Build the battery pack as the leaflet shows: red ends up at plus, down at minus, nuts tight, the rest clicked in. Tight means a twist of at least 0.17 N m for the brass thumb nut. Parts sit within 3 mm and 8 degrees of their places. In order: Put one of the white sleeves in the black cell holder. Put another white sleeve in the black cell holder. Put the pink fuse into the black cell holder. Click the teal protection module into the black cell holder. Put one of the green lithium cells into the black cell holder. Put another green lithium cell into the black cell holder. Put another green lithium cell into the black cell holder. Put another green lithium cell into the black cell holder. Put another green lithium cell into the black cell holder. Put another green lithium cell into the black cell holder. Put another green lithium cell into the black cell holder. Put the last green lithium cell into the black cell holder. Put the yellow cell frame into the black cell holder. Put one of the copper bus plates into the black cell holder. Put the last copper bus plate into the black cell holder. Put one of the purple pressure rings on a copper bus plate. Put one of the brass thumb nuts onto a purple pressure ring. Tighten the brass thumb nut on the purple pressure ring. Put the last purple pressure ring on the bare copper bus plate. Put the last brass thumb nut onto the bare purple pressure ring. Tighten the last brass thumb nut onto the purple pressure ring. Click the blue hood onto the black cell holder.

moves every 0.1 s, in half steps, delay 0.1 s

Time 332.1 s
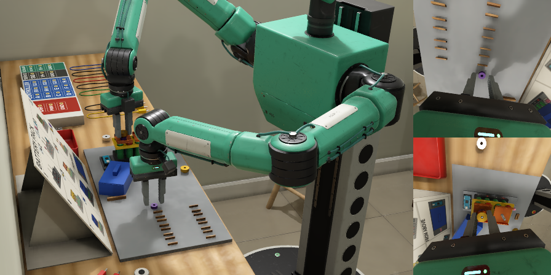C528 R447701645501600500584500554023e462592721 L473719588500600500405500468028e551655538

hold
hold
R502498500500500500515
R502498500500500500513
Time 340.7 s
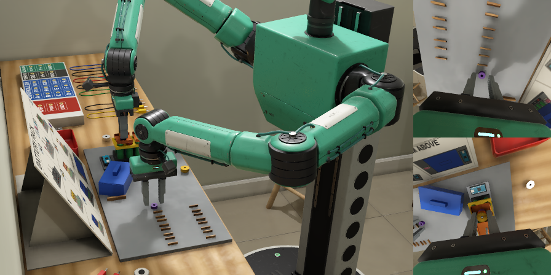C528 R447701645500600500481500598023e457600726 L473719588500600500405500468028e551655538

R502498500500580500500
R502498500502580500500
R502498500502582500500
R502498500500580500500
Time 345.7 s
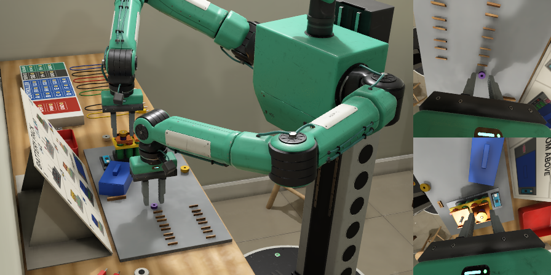C528 R447701645500600500404500474036e451613732 L473719588500600500405500468028e551655538

hold
hold
hold
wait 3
R502498501500500500496
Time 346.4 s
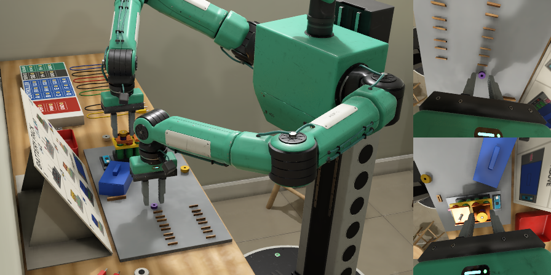C528 R447701645500600500407500464036e451614732 L473719588500600500405500468028e551655538

hold
R502498500500500500496
hold
R504498499500500502496
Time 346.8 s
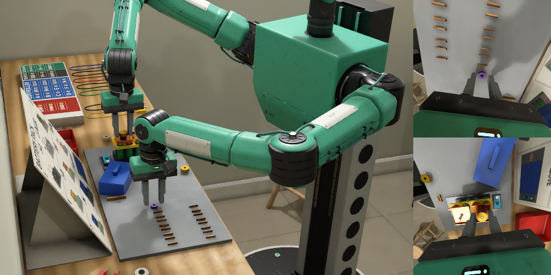C528 R447701645500600500407500464028e451614733 L473719588500600500405500468028e551655538

hold
R502496501500500500496
R502496500
R502496500500500500496
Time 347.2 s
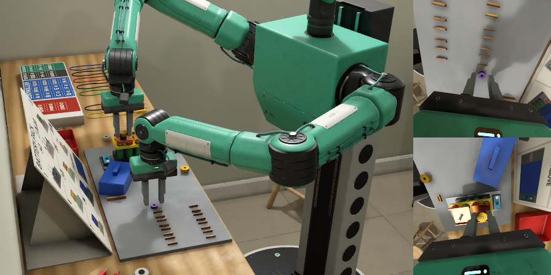C528 R447701645499600500407500464023e451614732 L473719588500600500405500468028e551655538

hold
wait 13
R502496501500508500500
R504496501500536500500
R504496501500564500500
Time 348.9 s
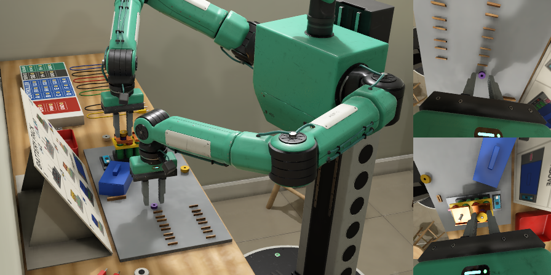C528 R447701645500600500406500466023e451613732 L473719588500600500405500468028e551655538

R504496501500578500500
R502496501500582500500
R502496501500580500500
R502496501500580500500
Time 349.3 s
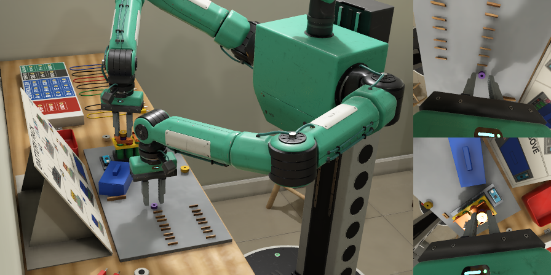C528 R447701645500600500402500518023e452610731 L473719588500600500405500468028e551655538

R504496499500580500500
R504496499500582500500
R504496499500580500500
R504496499500580500500
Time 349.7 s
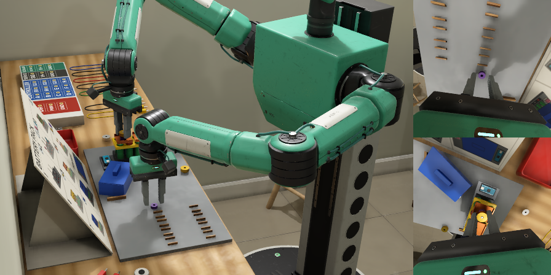C528 R447701645500600500429500570023e454605729 L473719588500600500405500468028e551655538

R504496501500580500500
R504496501500580500500
R504496499500580500500
R504496499500580500500
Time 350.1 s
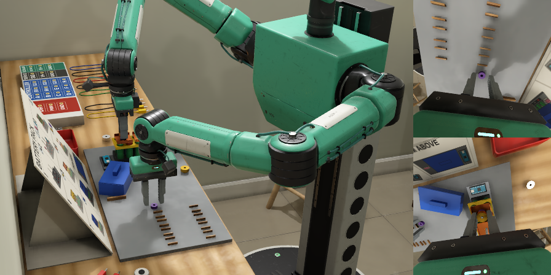C528 R447701645500600500481500598023e457600726 L473719588500600500405500468028e551655538

R504496499500580500500
R504496499500582500500
R504496499500582500500
R504496499500580500500
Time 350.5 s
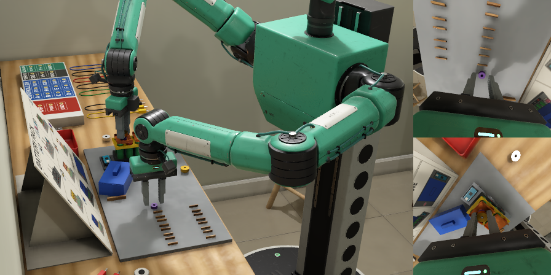C528 R447701645500600500540500592023e460595722 L473719588500600500405500468028e551655538

R504496499500580500500
R502496500500580500500
R502496500500572500500
R502496500500546500500
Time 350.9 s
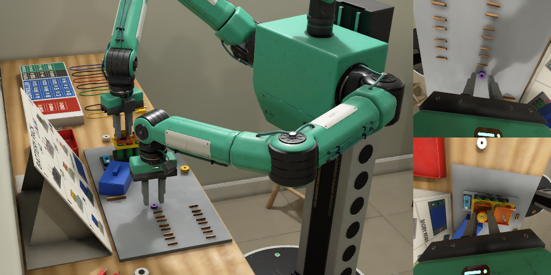C528 R447701645500600500584500554023e462592720 L473719588500600500405500468028e551655538

hold
hold
R502498500500500500514
R502498500500500500513
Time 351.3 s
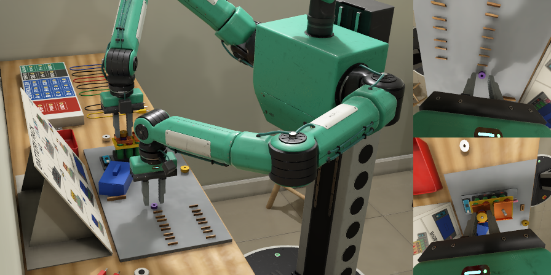C528 R447701645500600500593500536023e462592720 L473719588500600500405500468028e551655538

hold
hold
hold
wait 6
R504498501500494500500
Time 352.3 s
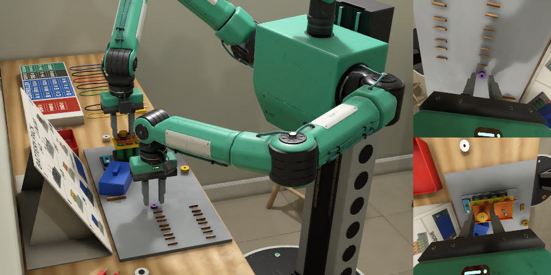C528 R447701645501600500593500536036e462592720 L473719588500600500405500468028e551655538

R504498501500472500500
R502498501500450500500
R502498500500438500500
R502498500500436500500
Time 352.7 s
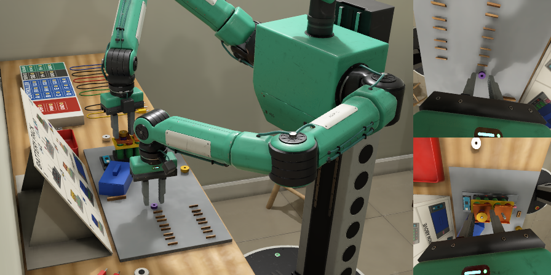C528 R447701645501600500582500558036e461594722 L473719588500600500405500468028e551655538

R504498499500438500500
R504498499500438500500
R502498501500438500500
R502498500500438500500
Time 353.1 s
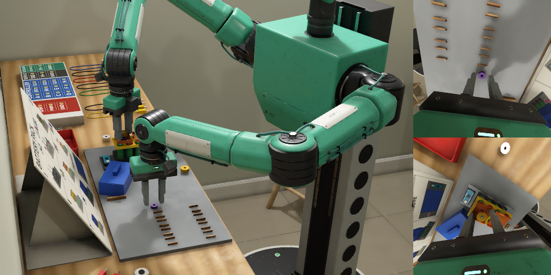C528 R447701645501600500546499589036e458599725 L473719588500600500405500468028e551655538

R502498500500438500500
R502498500500438500500
R502498501500438500500
R502498501500438500500
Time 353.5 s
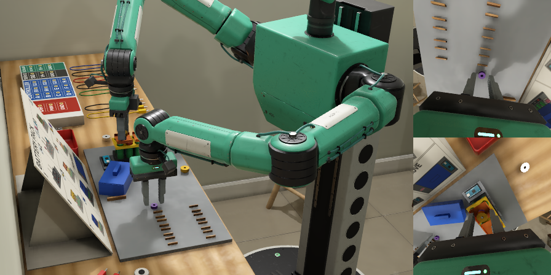C528 R447701645501600500502499600036e456603727 L473719588500600500405500468028e551655538

R502498501500438500500
R502498500500438500500
R502498500500438500500
R504498499500438500500
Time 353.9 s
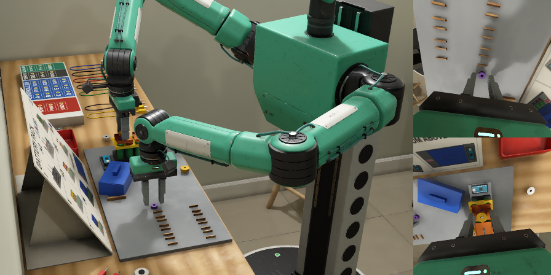C528 R447701645501600501457500590036e454606729 L473719588500600500405500468028e551655538

R504498499500438500500
R502498500500438500500
R502498500498438500500
R502498501500438500500
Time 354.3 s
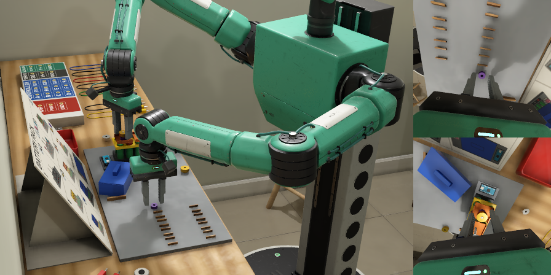C528 R447701645501600501421500561036e453609730 L473719588500600500405500468028e551655538

R504498501500438502500
R504498499500438502500
R504498501500436500500
R502498501500438500500
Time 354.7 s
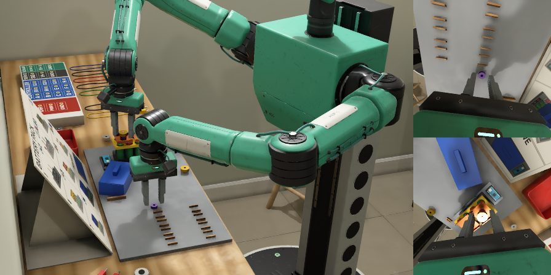C528 R447701645500600501402500519036e452611731 L473719588500600500405500468028e551655538

R502498500500438500500
R502498500500438500500
R502498500500444500500
R504498499500466500500
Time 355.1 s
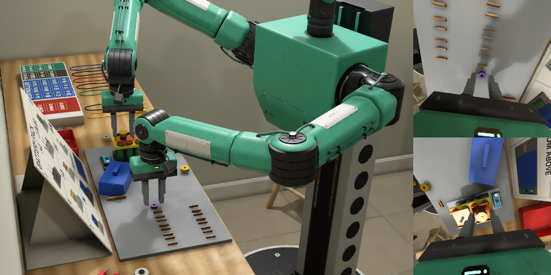C528 R447701645500600501404500474036e451613732 L473719588500600500405500468028e551655538

hold
R504498499
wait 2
R502498500
hold
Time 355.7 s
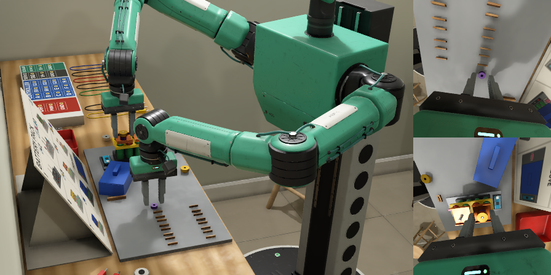C528 R447701645500600501406500465036e451614732 L473719588500600500405500468028e551655538

hold
R502498500500500500496
hold
R502496500500500500496
hold
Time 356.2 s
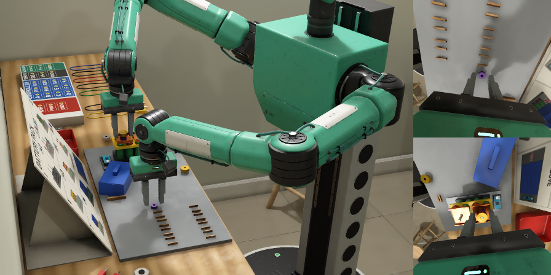C528 R447701645500600501407500465028e451614732 L473719588500600500405500468028e551655538

R504498499500500502496
hold
R502498501500500500496
hold
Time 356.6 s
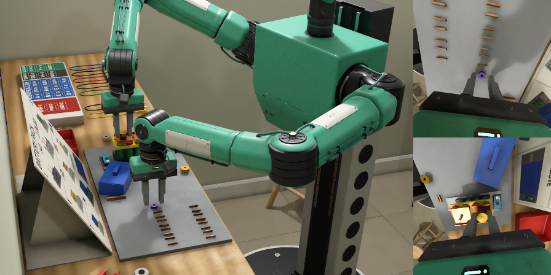C528 R447701645499600501407500464023e451614732 L473719588500600500405500468028e551655538

R502498501500500500496
hold
hold
hold
R502498500
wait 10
R502498500500508500500
R502498500500536500500
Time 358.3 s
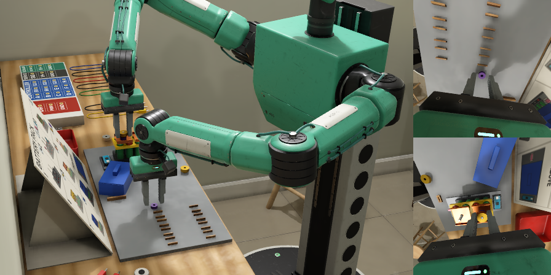C528 R447701645500600501406500465023e451614732 L473719588500600500405500468028e551655538

R502498500500564500500
R502498500500578500500
R504498501500582500500
R504498501500582500500
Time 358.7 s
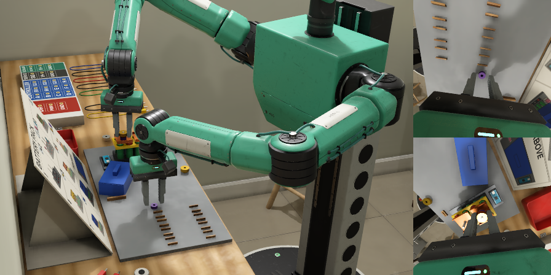C528 R447701645500600501401500511023e452611731 L473719588500600500405500468028e551655538

R504498501500580500500
R502498500500580500500
R502498500500580500500
R502498501500580500500
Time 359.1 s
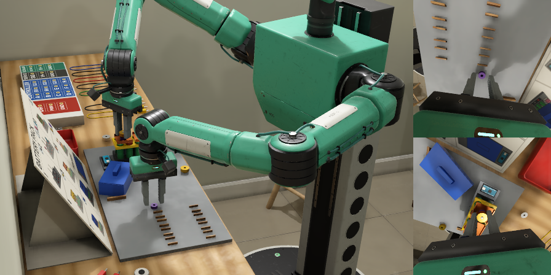C528 R447701645501600500424500565023e454606729 L473719588500600500405500468028e551655538

R502498501500580500500
R504498501500580500500
R504498499500582500500
R504498499500580500500
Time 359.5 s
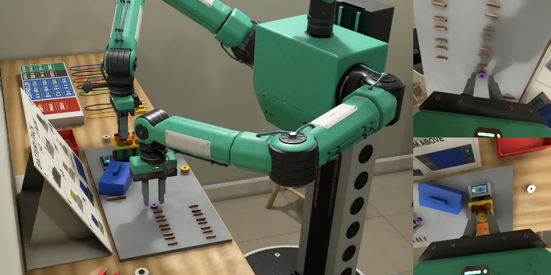C528 R447701645501600500474500597023e456602727 L473719588500600500405500468028e551655538

R504498499500580500500
R504498501500580500500
R504498501500582500500
R504498501502580500500
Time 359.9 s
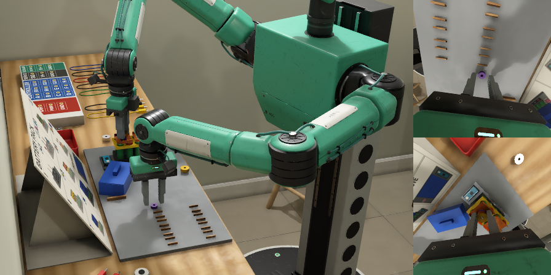C528 R447701645501600500533500594023e459596723 L473719588500600500405500468028e551655538

R502498500502580500500
R504498499500580500500
R502496500500580500500
R502496500500574500500
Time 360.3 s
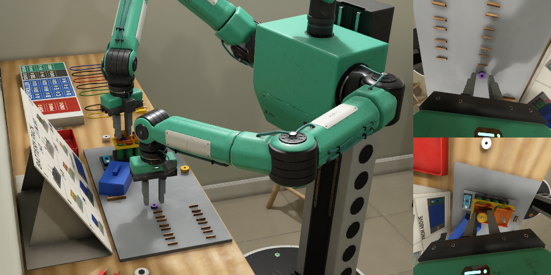C528 R447701645501600500580500560023e462592720 L473719588500600500405500468028e551655538

R502496500500544500500
hold
R502496500500502500500
hold
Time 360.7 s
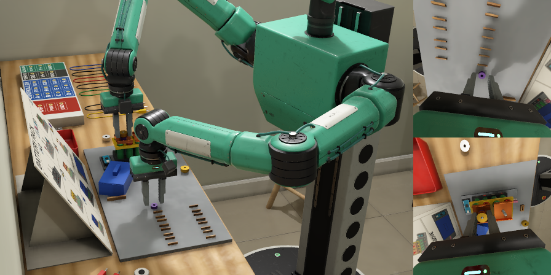C528 R447701645501600500593500536023e462592720 L473719588500600500405500468028e551655538

R502496500500502500515e489516507
R502496500500502500513
hold
hold
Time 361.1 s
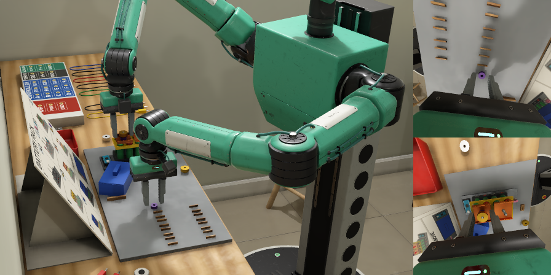C528 R447701645501600500594499535036e461594722 L473719588500600500405500468028e551655538

hold
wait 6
R502498500500500502496
hold
R504498501500500500496
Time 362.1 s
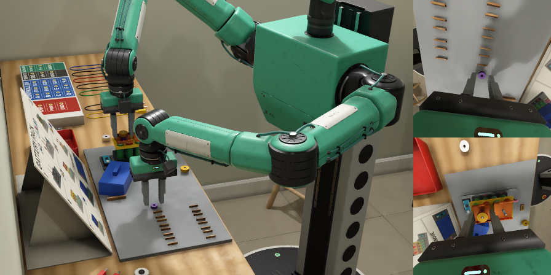C528 R447701645500600500594500535032e461594722 L473719588500600500405500468028e551655538

hold
R502498500500500500496
R502498500
R502498500500500500496
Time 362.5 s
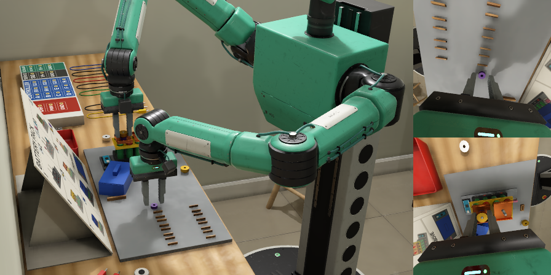C528 R447701645500600500594500535024e461594722 L473719588500600500405500468028e551655538

hold
R502498500500500500496
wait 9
R502498501
hold
hold
hold
hold
R502498501500500500515
R502498501500500500513
hold
hold
hold
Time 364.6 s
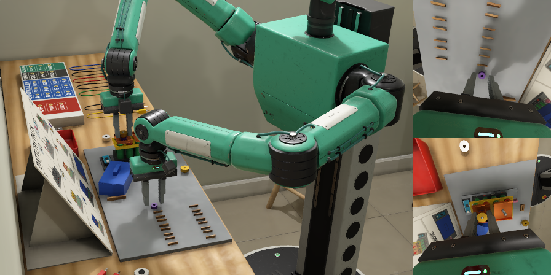C528 R447701645500600500594500535023e461594722 L473719588500600500405500468028e551655538

hold
hold
hold
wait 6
R502498500500494500500
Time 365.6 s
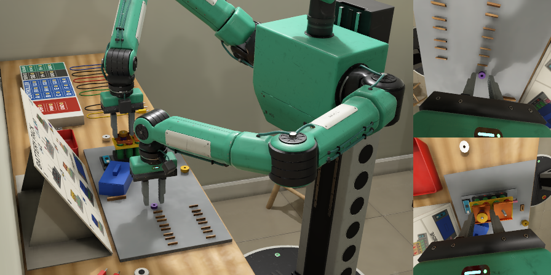C528 R447701645501600500594500535036e461594722 L473719588500600500405500468028e551655538

R502498500500472500500
R504498499500450500500
R502498500500438500500
R502498500500438500500
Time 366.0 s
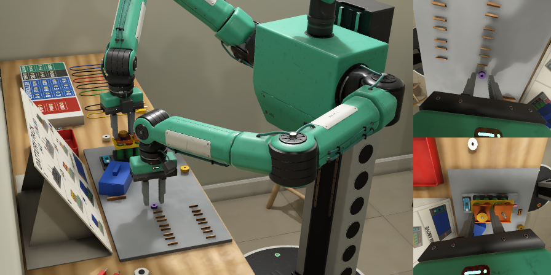C528 R447701645501600500585499553036e460596723 L473719588500600500405500468028e551655538

R502498500499438502500
R502498501499438502500
R502498501500438500500
R502498501500438500500
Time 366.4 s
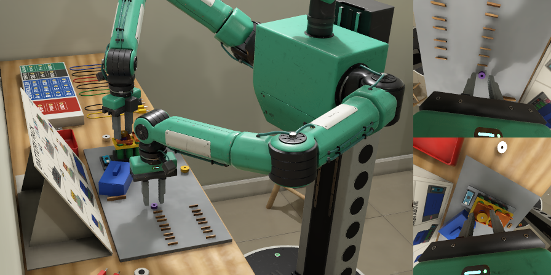C528 R447701645500600499552501585036e458600726 L473719588500600500405500468028e551655538

R502498500500438500500
R504498499500438500500
R504498499500438500500
R504498499500438502500
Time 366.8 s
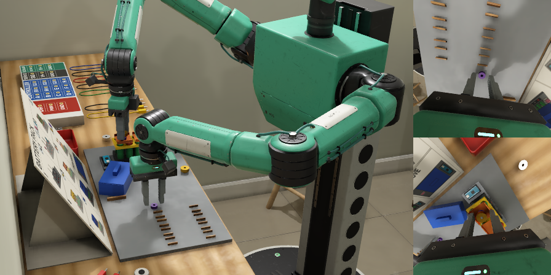C528 R447701645500600500508500600036e456603728 L473719588500600500405500468028e551655538

R502498500500438502500
R504498499500438500500
R502498500500438500500
R502498501500438500500
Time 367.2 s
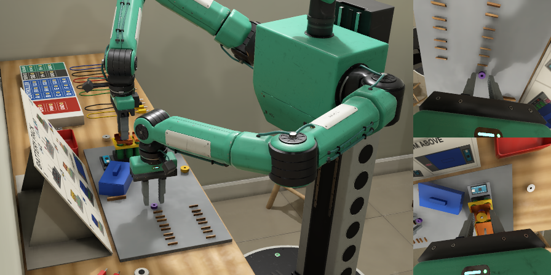C528 R447701645500600500463500593036e454606730 L473719588500600500405500468028e551655538

R502498501500436500500
R504498499500438500500
R502498500500438500500
R502498500500438502500
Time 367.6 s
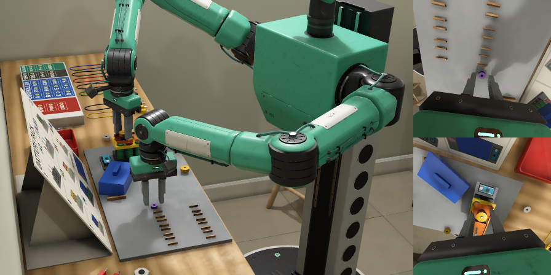C528 R447701645500600500425501566036e453609731 L473719588500600500405500468028e551655538

R502498500500436502500
R504498501500438500500
R504498501500438500500
R502498500498438500500
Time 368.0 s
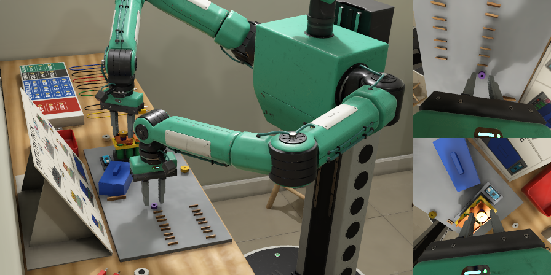C528 R447701645500600500403500525036e452612732 L473719588500600500405500468028e551655538

R502498500500438500500
R502498500500438500500
R502498500500444500500
R502498500500466500500
